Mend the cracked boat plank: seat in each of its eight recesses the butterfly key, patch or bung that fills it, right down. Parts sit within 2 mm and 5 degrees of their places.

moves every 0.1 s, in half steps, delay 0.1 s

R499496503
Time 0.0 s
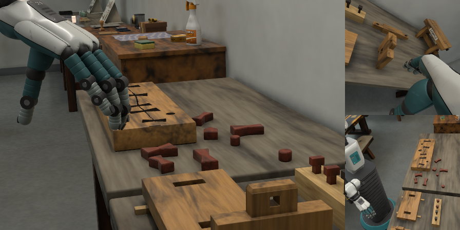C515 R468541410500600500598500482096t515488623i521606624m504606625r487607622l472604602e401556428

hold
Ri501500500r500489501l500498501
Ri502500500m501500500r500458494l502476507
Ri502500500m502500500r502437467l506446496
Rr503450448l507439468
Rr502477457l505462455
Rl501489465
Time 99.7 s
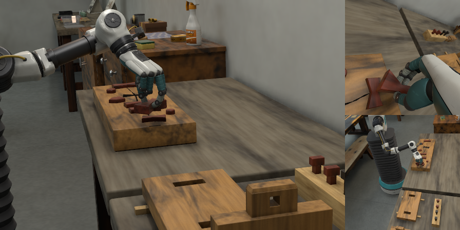C515 R481583611500600499586500449018t515531625i523564625m507564625r490543556l478542551e385555600

R482494592503440501500
R483494594500440500500
R483496596500440500500
R483496594502440499500
R482494592502440499500
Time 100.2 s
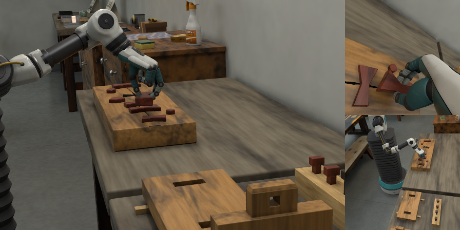C515 R477583632500600499600500494018t515531625i523564625m507564625r490543556l478542551e382560606

R483494590500440500500
R483494590500440500500
R484494592500438500500
R483494594502438499500
R481496595502440499500
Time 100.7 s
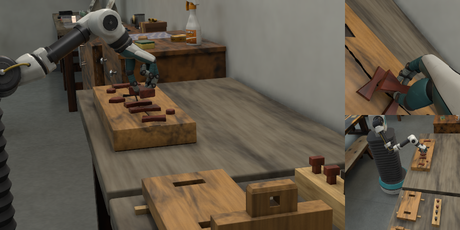C515 R473582657500600499586500550018t515531625i523564625m507564625r490543556l478542551e383563618

R478500592501440502500
R478498592500440500500
R479496591500440500500
R479494591500440500500
R481494590500440500500
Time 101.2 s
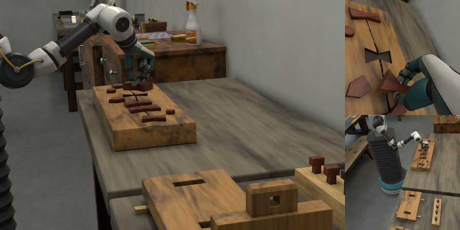C515 R469582678500600499554501584018t515531625i523564625m507564625r490543556l478542551e388562635

R483498590500440500500
R485506587500444500500
R486516578500448500500
R487526557500460500500
R492532532502476499500
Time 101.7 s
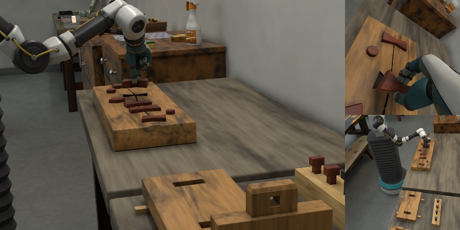C515 R465585702500600499503501600018t515531625i523564625m507564625r490543556l478542551e394555653

R494526513502490499500
hold
R496500501
hold
hold
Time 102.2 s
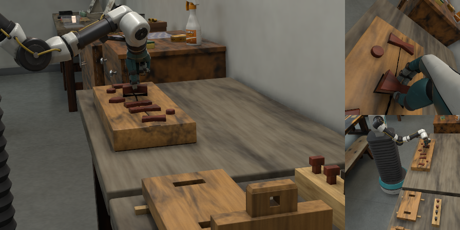C515 R464590704500600500495500600018t515531625i523564625m507564625r490543556l478542551e395554656

R498500501499498498500
R496504501
R496506501501498497500t500509498i500496499
R496506501
R496508501
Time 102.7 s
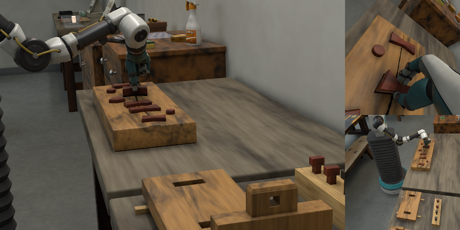C515 R464591705501600500494500600018t515531625i523564625m507564625r490543556l478542551e394554656

R497510503
R497510503
R497512503
R497510503
hold
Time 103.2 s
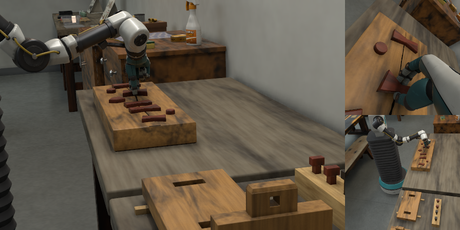C515 R464594705501600500494500600018t515530625i524563625m507563625r490543556l478542551e394554656

hold
R497498503t500505499i500499500m500498500
Rt501500500i500499500m500499500
R497496503t500498500i500502500m500502500
R496490501t500496500i500504500m500505500
R496472501t500491500i500510500m500510500r500499502l500499502
R497446499t500492499i500507500m500507500r500497503l500499504
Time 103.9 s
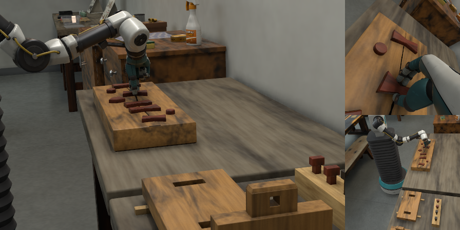C515 R464594705501600500494500600026t515526625i524566625m507567625r490543556l478542551e394554657

R498414501t500495499r500499505l500499503
R496394501t500500499i500501500r500499503l501498503
R496388501r500500502l501498503
R494402502t500501500r500500502l501499503
R496420501r500500502
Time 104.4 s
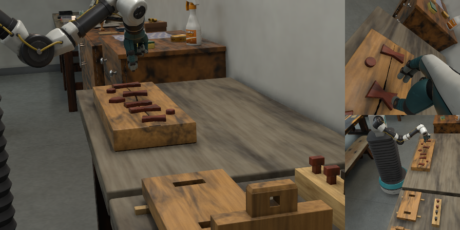C515 R464572705502600500494500600037t515521624i524572625m507572625r490541561l479539557e397551658

R498444501r500500502l500500502
R497470499r500500502
R498486501r500500502
Rr500500502
hold
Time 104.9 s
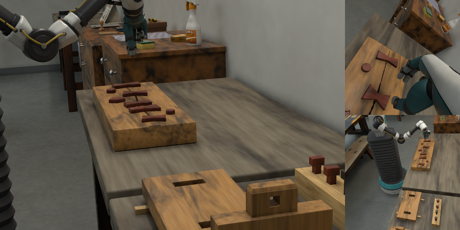C515 R464562705502600500494500600036t515521624i524572625m507572625r490541564l479539559e400548659

Rr500499501
hold
hold
hold
hold
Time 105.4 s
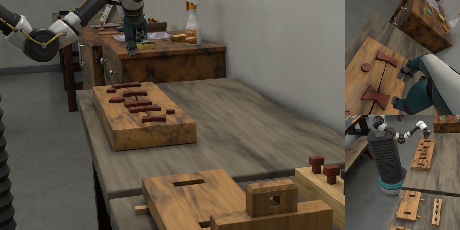C515 R464562705501600500494500600036t515521624i524572625m507572625r490540566l479539559e400548659

hold
hold
hold
hold
hold
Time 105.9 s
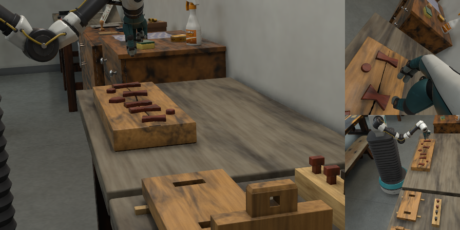C515 R464562705501600500494500600036t515521624i524572625m507572625r490540566l479539559e400548659

done
